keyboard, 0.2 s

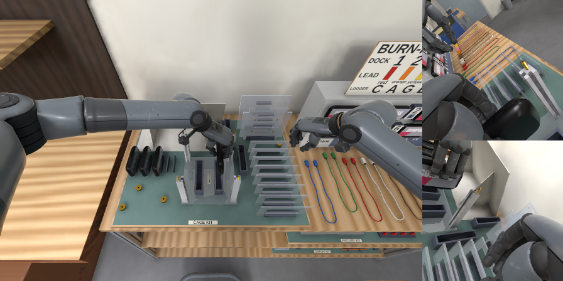R 291 513 387, 0 100 0, -64 0 77, 13, tips 17 32 124, 25 61 125, 6 61 125, -14 62 121. L 30 561 387, 0 100 0, -100 0 7, 16, tips 17 -30 123, 25 -63 124, 6 -62 124, -14 -60 121. Base. Head -1 52. Camera 776, 0 78 62, 100 0 0

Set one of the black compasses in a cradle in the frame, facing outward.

L> d1 f39 x15
